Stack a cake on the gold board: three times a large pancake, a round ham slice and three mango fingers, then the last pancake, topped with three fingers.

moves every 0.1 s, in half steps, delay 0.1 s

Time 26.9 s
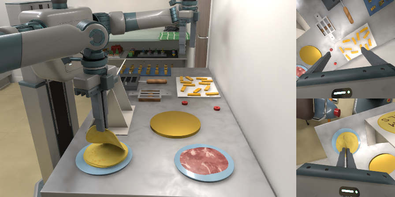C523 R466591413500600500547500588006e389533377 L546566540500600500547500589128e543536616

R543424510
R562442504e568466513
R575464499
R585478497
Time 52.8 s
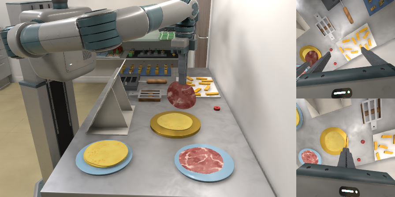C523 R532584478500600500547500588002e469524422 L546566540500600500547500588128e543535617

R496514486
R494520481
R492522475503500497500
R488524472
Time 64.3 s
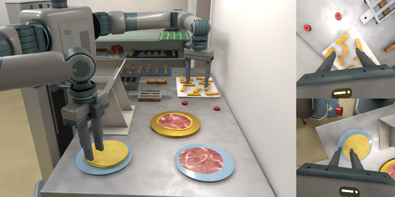C523 R461607402502600504547495588036e377540377 L558609536500600500418500557082e542540620

L499504503500500500497
L499500503500500500497
L498498501500500500497
L498498501500500500497
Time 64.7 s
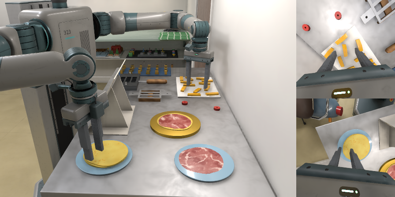C523 R461607402502600504547495588036e377540377 L558610537500600500418500557076e542541620

L498498501500500500497
L499498503500500500497
L499498503500500500497
L499498503497500499497
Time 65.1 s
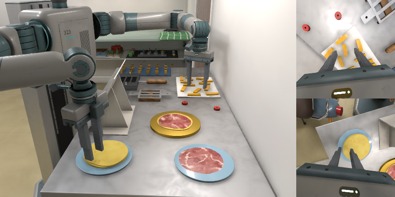C523 R461607402502600504547495588036e377540377 L558610536500600500418500557070e542541620

L498498501497500499497
L498498501500500500497
L498498501500500500497
L500498500500500500497
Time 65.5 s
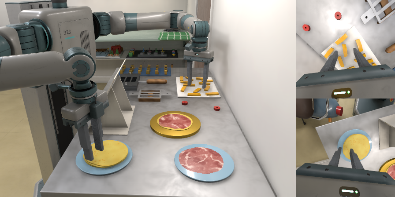C523 R461607402502600504547495588036e377540377 L558610537500600500418500557064e542541620

L499498503500500500497
L499498503500500500497
L499498503500500500497
L499498503500500500497
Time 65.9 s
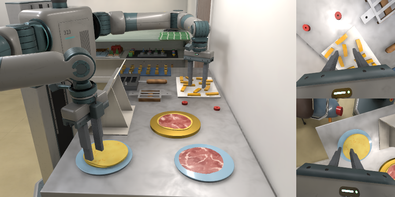C523 R461607402502600504547495588036e377540377 L558610537500600500418500557058e542541620

L498498501500500500497
L498498501500500500497
L498498501500500500497
L499498503500500500497
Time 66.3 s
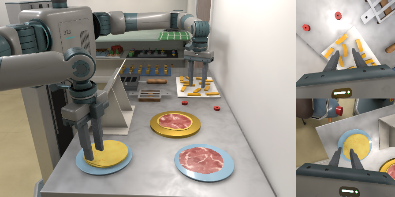C523 R461607402502600504547495588036e377540377 L558610536500600500418500557052e542541620

L499500503500500500497
L499500503500500500497
L499500503500500500497
L498498501500500500497
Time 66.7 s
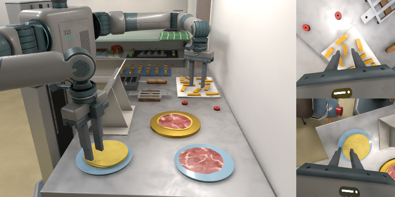C523 R461607402502600504547495588036e377540377 L559610537500600500418500557046e542541620

L498498501500500500497
L498498501499500498497
L498498501499500498497
L499498503500500500497
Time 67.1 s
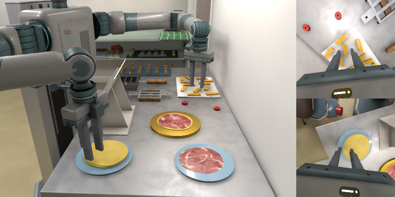C523 R461607402502600504547495588036e377540377 L558610536500600500418500557040e542541620

L499498503500500500497
L499498503500500500497
L498498501500500500496
L499504503500500500497
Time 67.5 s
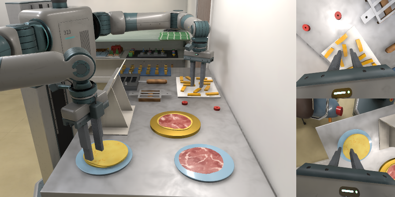C523 R461607402502600504547495588036e377540377 L558610537500600500418500557033e542541620

L501510502
L501518502
L501524502
L501526502
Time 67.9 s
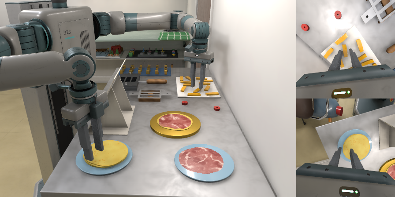C523 R461607402502600504547495588036e377540377 L559612537500600500418500557032e542542620

L501524502
L501520502
L499514503
hold
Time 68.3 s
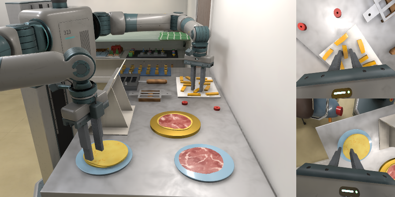C523 R461607402502600504547495588036e377540377 L559616537500600500418500557032e542544620

hold
hold
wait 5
L499498503500500500496
hold
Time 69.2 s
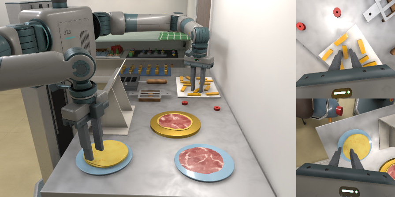C523 R461607402502600504547495588036e377540377 L559616537500600500418500557032e542544620

L499498503500500500496
hold
L498498501500500500496
hold
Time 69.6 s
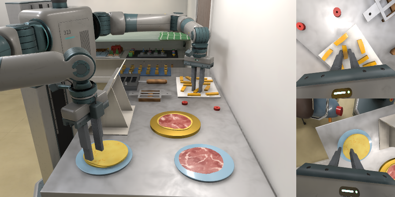C523 R461607402502600504547495588036e377540377 L559616537500600500418500557024e542544620

L498498501500500500496
hold
L499498503497500499496
hold
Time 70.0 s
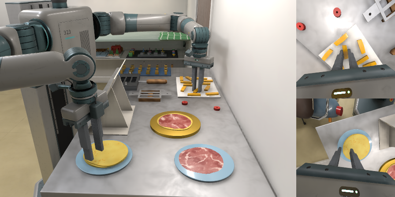C523 R461607402502600504547495588036e377540377 L559616537500600501418500557018e542544620

L499498503500500500496
L498498501500500500500
L498498501
hold
